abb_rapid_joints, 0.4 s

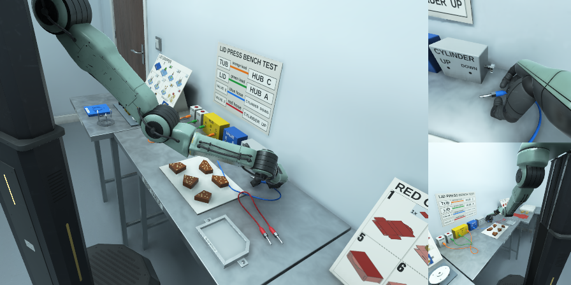R joints 75 39 46 44 -74 -41, 406 -567 -1, 25 38 -89, 83 -55 0, 16, tips 22 32 129, 23 81 131, 8 52 89, -14 48 80. Torso joints 691. Base. Camera -461 -766 641, 79 38 -49, 48 -88 8
MoveAbsJ [75.4,38.9,45.8,44.2,-74.4,-41.1], vmax, fine, tool0;
g_MoveTo 16.0;
Set_thumb [21.6,31.6,128.9];
Set_index [22.8,81.1,130.7];
Set_middle [8.1,52.4,89.5];
Set_ring [-13.7,48.2,79.8];
Set_torso [691.4];
Set_base [0.0,0.0,0.0];

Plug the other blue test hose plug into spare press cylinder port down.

MoveAbsJ [75.3,39.1,45.1,44.3,-73.9,-41.5], vmax, fine, tool0;
g_MoveTo 12.8;
Set_thumb [21.9,34.7,128.6];
Set_index [22.8,76.9,130.6];
Set_middle [7.4,52.6,89.6];
Set_ring [-13.8,48.2,79.9];
Set_base [0.2,0.0,0.0];
